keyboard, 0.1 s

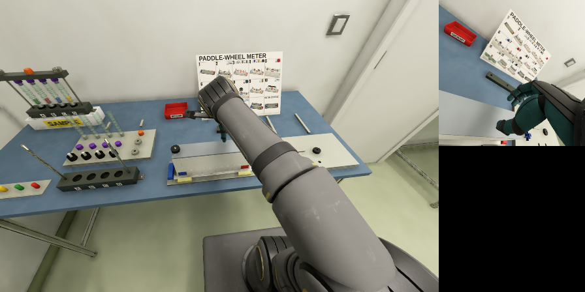R 25 353 384, 0 100 0, 35 0 94, 40, tips 12 13 105, 20 66 105, 5 65 105. Base. Head -7 47. Camera 529, 0 73 68, 100 0 0

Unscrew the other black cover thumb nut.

> a16 s2 e4
